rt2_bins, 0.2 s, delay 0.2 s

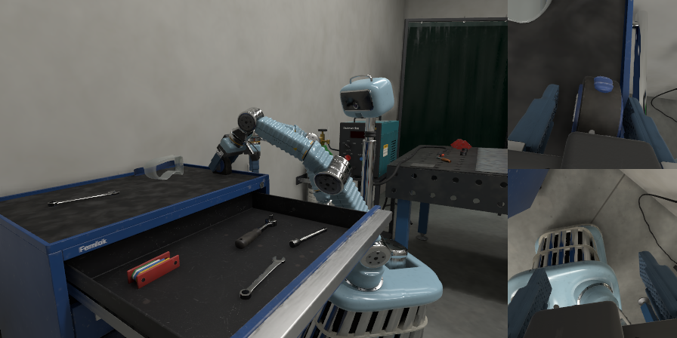R 424 -203 914, 0 0 -100, 0 -100 0, 94. L 587 57 993, 45 -49 -74, -73 -68 1, 69. Camera 624 1164 1190, -14 -97 -19, -99 15 -2

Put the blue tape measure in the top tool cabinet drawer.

0 128 128 128 128 128 128 0 128 128 129 128 128 128 180
